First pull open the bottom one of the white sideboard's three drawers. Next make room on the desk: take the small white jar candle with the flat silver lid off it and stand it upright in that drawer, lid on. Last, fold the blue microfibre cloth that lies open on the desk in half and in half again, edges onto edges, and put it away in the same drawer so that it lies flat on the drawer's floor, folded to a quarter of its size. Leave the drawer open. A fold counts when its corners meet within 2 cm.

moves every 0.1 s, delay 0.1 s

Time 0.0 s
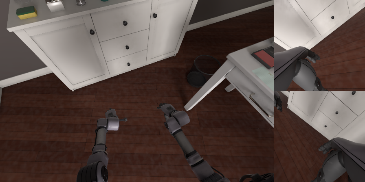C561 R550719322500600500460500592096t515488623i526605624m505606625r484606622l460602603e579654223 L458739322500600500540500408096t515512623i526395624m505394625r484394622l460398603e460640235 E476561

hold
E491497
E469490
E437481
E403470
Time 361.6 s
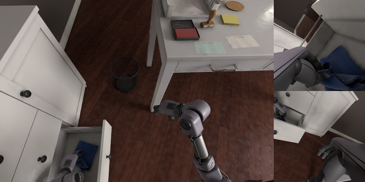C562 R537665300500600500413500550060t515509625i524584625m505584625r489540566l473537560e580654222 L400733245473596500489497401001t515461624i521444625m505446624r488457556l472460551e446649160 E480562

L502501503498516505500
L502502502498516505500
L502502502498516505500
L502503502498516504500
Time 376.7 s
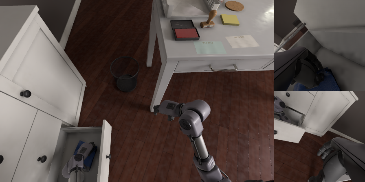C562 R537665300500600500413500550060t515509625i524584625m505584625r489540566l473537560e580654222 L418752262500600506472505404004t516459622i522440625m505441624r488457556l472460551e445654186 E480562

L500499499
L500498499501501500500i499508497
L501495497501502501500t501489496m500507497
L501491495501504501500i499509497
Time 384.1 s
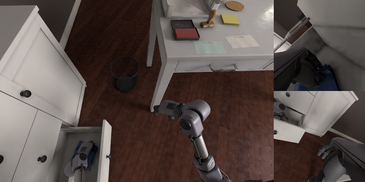C562 R537665300500600500413500550060t515509625i524584625m505584625r489540566l473537560e580654222 L418753264499600503485503401005t516459622i522439624m505440623r489460562l473462556e448655187 E480562

L500500501501500500500t500497500i500502500m500502500r500500497l500500498
Lt500499500i500501500m500501500l500499498
Lt500501500i500501500m500500501r500499498l500499498
L500500499t500502501r500498499
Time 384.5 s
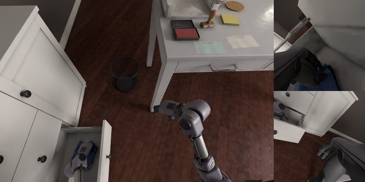C562 R537665300500600500413500550060t515509625i524584625m505584625r489540566l473537560e580654222 L418753264499600504485503401006t515460622i522439625m505440624r489460559l473462554e448655186 E480562

Lt500502501i500501500r500499501l500499500
Lt500502501i500500501r500500502l500500502
Lt500502501r500501503
Lm500499500r500500503l500501502
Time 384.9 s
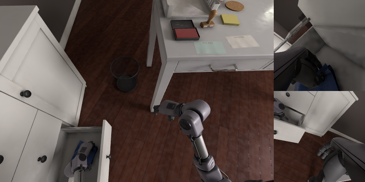C562 R537665300500600500413500550060t515509625i524584625m505584625r489540566l473537560e580654222 L418753264499600504485503401009t515463624i522438625m505439625r488459559l473461554e448654186 E480562

L500500500501501500500t500502500m500499500r500500504l500501503
L500500500502501499500t500506500i500498499m500497500r500501505l500501504
L500499500504500499500t500504500i500499499m500499500r500501504
L500499500504500499500t500505500i500498500m500498500l500500502
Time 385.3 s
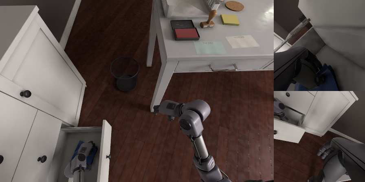C562 R537665300500600500413500550060t515509625i524584625m505584625r489540566l473537560e580654222 L418753264499600506484505401015t515467624i522438625m505437625r489460565l473462558e447654186 E480562

L500499500505500500500t500502500m500499500
L500499500505500499500t500505500i500496500m500496500
L500499500505500499500
L500500500504500499500i500497500
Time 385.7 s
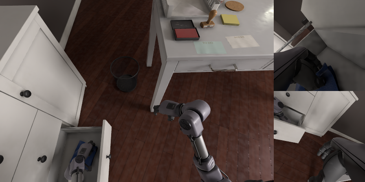C562 R537665300500600500413500550060t515509625i524584625m505584625r489540566l473537560e580654222 L418752264500599513485512402022t515471624i522435625m505435625r489460566l473462559e446654184 E480562

L500500500504500499500
hold
L500500500501500500500
hold
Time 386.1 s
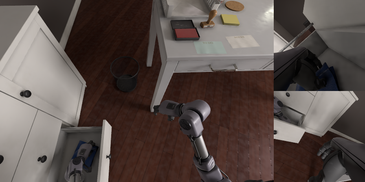C562 R537665300500600500413500550060t515509625i524584625m505584625r489540566l473537560e580654222 L418752265501599517485517403025t515473624i522433625m505433625r489460566l473462559e444654183 E480562

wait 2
Lt500499500i500502500m500502500
L500500499t500498500i500501500m500501500
L500500498t501491498i500504499m500504499r500500498l500500499
L499500497499500500500t501485496i499507498m500507497r500500497l500500497
L499501497t501485496i499508498m500507497
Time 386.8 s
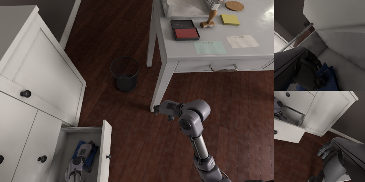C562 R537665300500600500413500550060t515509625i524584625m505584625r489540566l473537560e580654222 L418752264501599517485517403021t515471624i522435625m505435625r489460566l473462559e444654183 E480562

L500501498499500500500m500505498r500500497
L500501498499500500500t500494499i500504500m500503500r500500497l500500498
L500500498m500503500l500500498
L500500498t501494498i500505499m500504499r500500497l500500498
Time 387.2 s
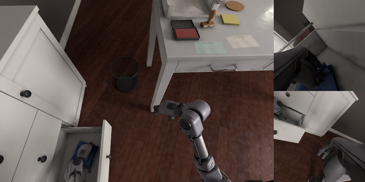C562 R537665300500600500413500550060t515509625i524584625m505584625r489540566l473537560e580654222 L418752263501599516485516402004t516460621i522440624m505441622r489460562l473462556e444654183 E480562

L500500498t501492498i500506498m500505499l500499498
L499500498m500505499r500499497l500499498
L499500498l500499498
Lt501491497i499507498m500505498r500499498l500499498
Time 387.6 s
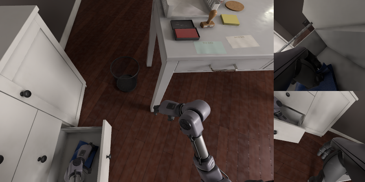C562 R537665300500600500413500550060t515509625i524584625m505584625r489540566l473537560e580654222 L418752262501599515485515402002t516459622i522441624m505442624r489460558l473461553e444654182 E480562

Lr500499499
L501499499500501500500m500506498r500499499l500499499
L501497498499503501500r500498499
L501493496498505502500i499507498
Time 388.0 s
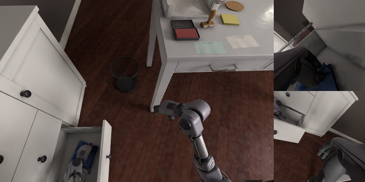C562 R537665300500600500413500550060t515509625i524584625m505584625r489540566l473537560e580654222 L418752262501599515484515402002t516459622i521441625m505443624r488458556l472460551e444654181 E480562

L502489494497508502500t501490496
L503488492496509502500i499507498
L503487493496510503500
L502490495497508502500i499507498
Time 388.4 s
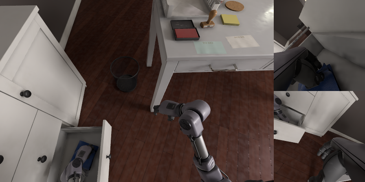C562 R537665300500600500413500550060t515509625i524584625m505584625r489540566l473537560e580654222 L418748259499599511474511404001t516459622i521442625m505444624r488457556l472460551e445654178 E480562

L502493497498505501500
L501497499499502501500t501489496m500505498
Li499507497
L500500500m500506498
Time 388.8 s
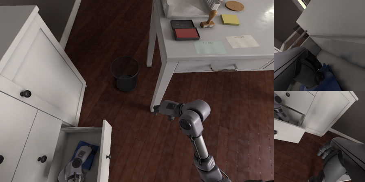C562 R537665300500600500413500550060t515509625i524584625m505584625r489540566l473537560e580654222 L419745258497600508466507406001t516460622i521442625m505444624r488457556l472460551e445653176 E480562

Li499508497
hold
L500500497499502500500
L501499495499504501500
L502499490498507503500
L502499486497510504500
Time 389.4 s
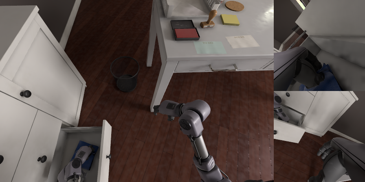C562 R537665300500600500413500550060t515509625i524584625m505584625r489540566l473537560e580654222 L419745257497600508464506407001t516460622i521443625m505445624r488457556l472460551e445653175 E480562

L502499483495511505500
L501498484495512505500
L501500484495511506500
L500502484495511506500
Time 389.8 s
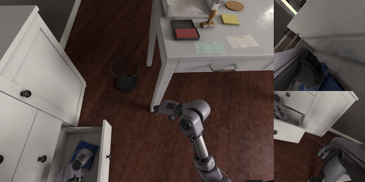C562 R537665300500600500413500550060t515509625i524584625m505584625r489540566l473537560e580654222 L420745250491600503450498413001t516460623i521443625m505445624r488457556l472460551e446653172 E480562

L499503484495510506500
L498503485495509506500t500488496
L498503488496506506500
L499503492497504504500
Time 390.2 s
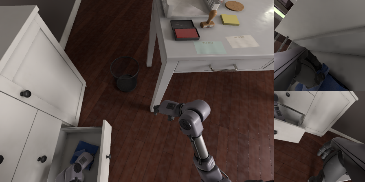C562 R537665300500600500413500550060t515509625i524584625m505584625r489540566l473537560e580654222 L419745244483599499440489421001t517460623i521443625m505445624r488457556l472460551e447652170 E480562

hold
L500500499
hold
L499500500
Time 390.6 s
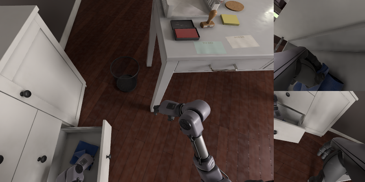C562 R537665300500600500413500550060t515509625i524584625m505584625r489540566l473537560e580654222 L418746241479598496437483425001t517460623i521442625m505445624r488457556l472460551e448652169 E480562

hold
Lt501485494i499510497m500507497
Lt502475488i499515494m500511494
L501501501
L501502501t501481492i499511496m500508496r500501503l500501502
L501502502t499496499i500503499m500500499r500501505l501502505
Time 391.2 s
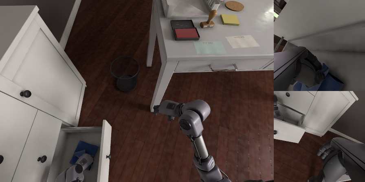C562 R537665300500600500413500550060t515509625i524584625m505584625r489540566l473537560e580654222 L418746241479598496437483424000t517459623i521443625m505446624r488457556l472460551e448653169 E480562

L501502502500501500500t498507501i500497500m500494501r500503507l501502507
L502501502t498506501i500498500m500496501r500502507
L502500502501500500500t498510501i500495500m500493501l500500504
L502500502t499505501i500498500m500497501r500500503
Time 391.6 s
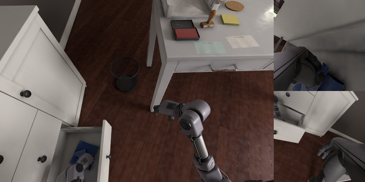C562 R537665300500600500413500550060t515509625i524584625m505584625r489540566l473537560e580654222 L419747242479598496436483425008t515464624i522441625m505441625r489460563l473462558e448653171 E480562

L502501501501500499500t500505500i500495500m500495500
L502501502t500501500i500498500m500499500
L502500503t500504500i500495500m500496500
L502500503t500502500i500499500m500498500
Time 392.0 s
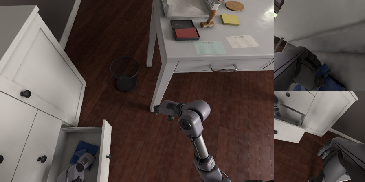C562 R537665300500600500413500550060t515509625i524584625m505584625r489540566l473537560e580654222 L420747243479598498436485425018t515470624i522437625m505437625r489460566l473462560e448653171 E480562

L502500503t500505500i500496500m500495500
L502500502501500499500t500501500i500499500m500499500
L502500502t500504500i500496500m500496500
L501499502500499499500t500506500i501493500m500494500
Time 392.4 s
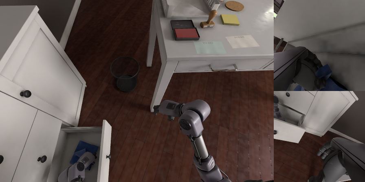C562 R537665300500600500413500550060t515509625i524584625m505584625r489540566l473537560e580654222 L421747244480598498436486425026t515474624i522433625m505432625r489460566l473462560e449653172 E480562

L500496504500496499500t500507500i501493500m500493500
L498492506499492498500
L496488507498487497500
L494486508498483497500
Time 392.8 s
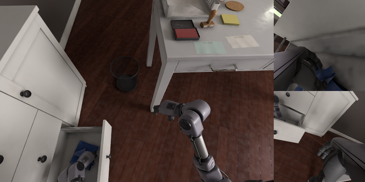C562 R537665300500600500413500550060t515509625i524584625m505584625r489540566l473537560e580654222 L421746246482598497440487421039t515480624i523426625m505426625r489460566l473462560e449653172 E480562

L491489508498481497500
L490494507499481497500
L489497507499480497500
L489499507499480497500
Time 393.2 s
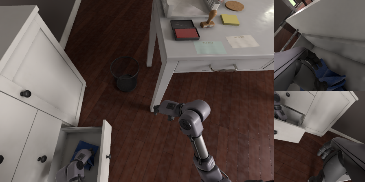C562 R537665300500600500413500550060t515509625i524584625m505584625r489540566l473537560e580654222 L418741249488599490462487409040t515481624i523425625m505425625r489460566l473462560e449653172 E480562

L489499507499480498500
L489499507499480498500
L490500506499481498500
L489500506499480498500
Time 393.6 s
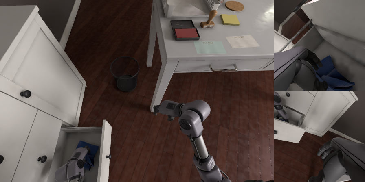C562 R537665300500600500413500550060t515509625i524584625m505584625r489540566l473537560e580654222 L413741251496599486489486402040t515481624i523425625m505425625r489460566l473462560e449653174 E480562

L489499506499480498500
L489499506499481497500
L489499506499481497500
L489500505499482498500
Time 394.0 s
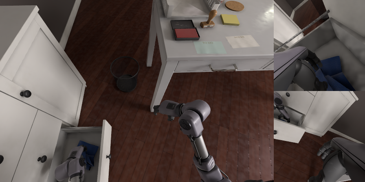C562 R537665300500600500413500550060t515509625i524584625m505584625r489540566l473537560e580654222 L409741254504599485517484403040t515481624i523425625m505425625r489460566l473462560e449654176 E480562

L493500504500486499500
L496500503500491499500
L498500501500496500500
hold
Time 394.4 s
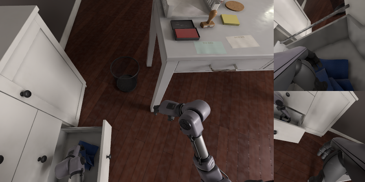C562 R537665300500600500413500550060t515509625i524584625m505584625r489540566l473537560e580654222 L406740256510598486536483408040t515481624i523425625m505425625r489460566l473462560e448654179 E480562

hold
hold
L499502501499501500500t500498500i500503500m500503500
L498506504t501496500i500501500m500502500l500500499
L495510508499503501500t500498500m500501500l500501500
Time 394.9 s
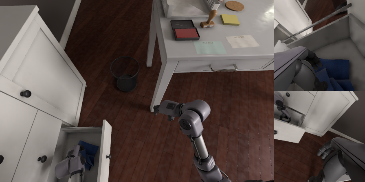C562 R537665300500600500413500550060t515509625i524584625m505584625r489540566l473537560e580654222 L406741256510598485536483408039t515481624i523426625m505426625r489460566l473462560e448654179 E480562

L493513511499504501500t500496500i500503500m500503500
L492515512499504502500t500496500i500504500m500505500
L493515512499504502500i500504500
L495514509499504501500i500501500m500501500l500499500
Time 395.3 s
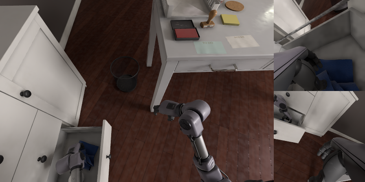C562 R537665300500600500413500550060t515509625i524584625m505584625r489540566l473537560e580654222 L403746260508598483532482407031t515476624i523429625m505430625r489460566l473463560e446654187 E480562

L497512505500502501500t501492499i500503500m500503499r500500498l500499498
L498509502t500501500i500499500m500501500r500501500l500499500
L500508500501500501500t500496499i500502499m500503499r500500499l500500499
L500507499t499502500i500501500m500500501r500500501l500500501
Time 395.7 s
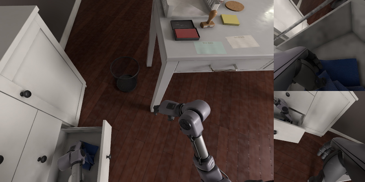C562 R537665300500600500413500550060t515509625i524584625m505584625r489540566l473537560e580654222 L401751262506598483530482406023t516471624i522432625m505433625r489460565l473462559e444654194 E480562

L500507499t500499500i500500501
L500504499t500495499i500502500m500502499r500500499l500500499
L501502499499500500500t500499501i500501500m500503500r500500501l500501500
L501501498t500498501i500504500m500504500
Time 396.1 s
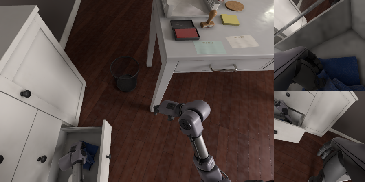C562 R537665300500600500413500550060t515509625i524584625m505584625r489540566l473537560e580654222 L401753262505598483530482406024t515471624i522432625m505433626r489460566l473462559e444654196 E480562

L501501498499500499500t500498501i500504501m500504501r500500501l500500501
L501500497t500497500i500504500m500504500
Lt500496500i499506500m500505500
L501499497501500501500t500497499i500503499m500502499
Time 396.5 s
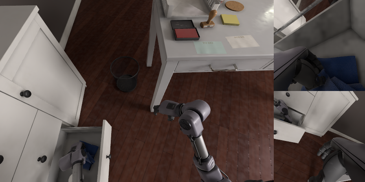C562 R537665300500600500413500550060t515509625i524584625m505584625r489540566l473537560e580654222 L402754261506598482529481406014t515467624i522437626m505439625r489460566l473463560e444654195 E480562

L501499497503500501500t501490497i500506498m500504498r500500498l500500498
L501500496503500501500t501484494i499508497m500507496r500500497
L500500497503500501500t501485495i499508498m500507497r500500497l500500497
L500499498503500501500r500500497
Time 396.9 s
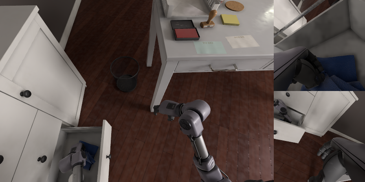C562 R537665300500600500413500550060t515509625i524584625m505584625r489540566l473537560e580654222 L402753260505599484530484406003t516461623i521442624m505443624r489460565l473462559e445654193 E480562

L501499499503500501500t501489496r500500497l500500498
L501500499503500501500m500505498r500500497l500500498
L501500499t501488496r500500497l500500498
L500500499501500500500r500499497l500500498
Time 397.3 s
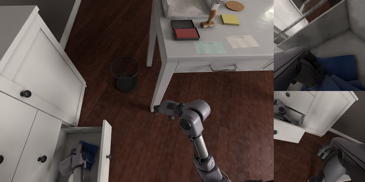C562 R537665300500600500413500550060t515509625i524584625m505584625r489540566l473537560e580654222 L402753260503599489530488405001t515459623i521443625m505444624r489460561l473462556e445654190 E480562

L499499500m500506498r500499497l500499498
L499497501500499500500i499508498l500499498
L499494501499497500500t501488495i499508497r500499498l500499498
L499492502498495499500t501487495m500507497
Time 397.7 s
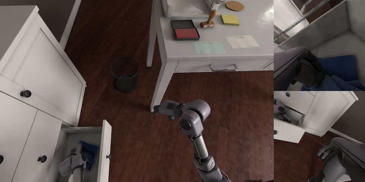C562 R537665300500600500413500550060t515509625i524584625m505584625r489540566l473537560e580654222 L402753260503599490530489405001t515459623i521442625m505445624r488459557l473462553e445654189 E480562

L499491502498495499500i499508497r500498499l500499499
L498492503499496500500
L499495502499497500500l500499499
hold
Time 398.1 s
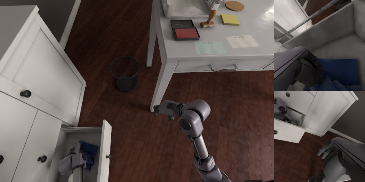C562 R537665300500600500413500550060t515509625i524584625m505584625r489540566l473537560e580654222 L401749260505599488536487408001t515459623i521443625m505445624r488457556l472461551e446654189 E480562

hold
L500500500
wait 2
L499500501500498500500
L499500502499495500500
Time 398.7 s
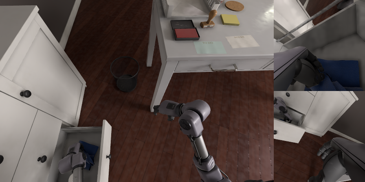C562 R537665300500600500413500550060t515509625i524584625m505584625r489540566l473537560e580654222 L401748261505599487537486408001t515459623i521443625m505445624r488457556l472460551e446654189 E480562

L498500505499491499500
L497500507499488499500
L495500508499487499500
L495500508499486500500
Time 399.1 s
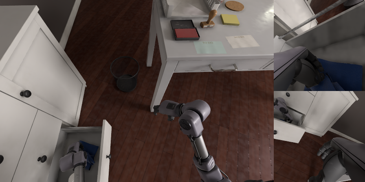C562 R537665300500600500413500550060t515509625i524584625m505584625r489540566l473537560e580654222 L401748262507599487546485412001t515459623i521443625m505445624r488457556l472460551e447654191 E480562

L494500508499485500500
L495501509499485500500
L494501510499485500500
L493501510499485500500
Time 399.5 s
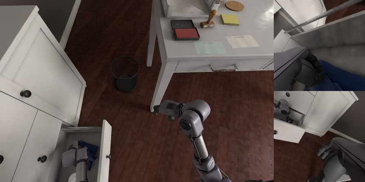C562 R537665300500600500413500550060t515509625i524584625m505584625r489540566l473537560e580654222 L399749265511599487562483424001t515460623i521443625m505445624r488457556l472460551e447654197 E480562

L492500510500485500500
L492501509500486500500
L491502508500485500500
L490502507500485500500
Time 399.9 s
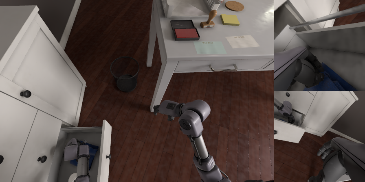C562 R537665300500600500413500550060t515509625i524584625m505584625r489540566l473537560e580654222 L396749270514598490578483441001t514460623i521443625m505445624r488457556l472460551e446653204 E480562

L490502507500486500500
L491503506500487500500
L493502505500490500500
L495501503500493501500
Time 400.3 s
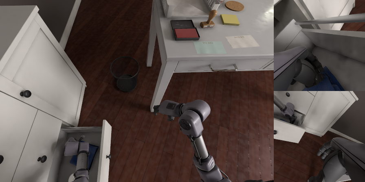C562 R537665300500600500413500550060t515509625i524584625m505584625r489540566l473537560e580654222 L392750273516598493589482458001t514460623i521444625m505445624r488457556l472460551e443650212 E480562

hold
L500501500500499500500
hold
hold
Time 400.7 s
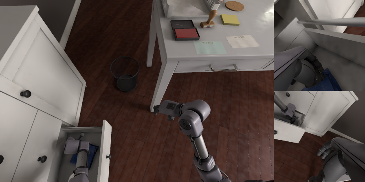C562 R537665300500600500413500550060t515509625i524584625m505584625r489540566l473537560e580654222 L390751274516599494591483463001t514460623i521444625m505445624r488457556l472460551e442649215 E480562

Lt503483493i499509497m500509496
L500501500t504478491i499511496m500511495l500500501
L500502500t503484494i499509497m500508497r500501503l500501502
L499503501t502496498i500502499m500501499r500501505l500501504
L499502501500500501500t501505501i500497500m500496500r500503508l500500506
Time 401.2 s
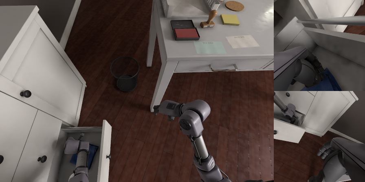C562 R537665300500600500413500550060t515509625i524584625m505584625r489540566l473537560e580654222 L390751274516598494591483464000t514460623i521444625m505445625r488457556l472460551e442649216 E480562

L498501501i500498500m500497500r500502507l500500505
L498500501501500502500t501508501i501494501m500494501l500501504
L497500501t501504501i500497501m500497501r500500503l500502503
L498500501501500502500t500505500i500495500m500495500r500500501
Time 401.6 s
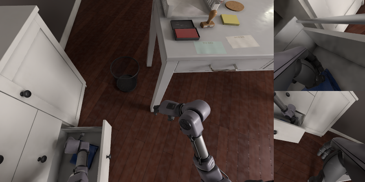C562 R537665300500600500413500550060t515509625i524584625m505584625r489540566l473537560e580654222 L390752274515599494592484463009t515465624i522441625m505441625r489460565l473461558e441648217 E480562

L497500502t500501500i500499500m500499500
L498501501501500502500t500504500i500497500m500496500
L497500501t500501500i500499500m500499500
L498500500500500501500t500504500i500496500m500496500
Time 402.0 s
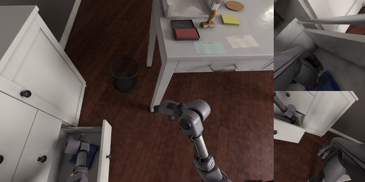C562 R537665300500600500413500550060t515509625i524584625m505584625r489540566l473537560e580654222 L389752275512599496592487463017t515469624i522437626m505437625r489460566l473463560e441648218 E480562

L498498500500501501500t500506500i501494500m500494500
L500492500500505501500m500495500
L503487499500509499500
L507484497499513498500
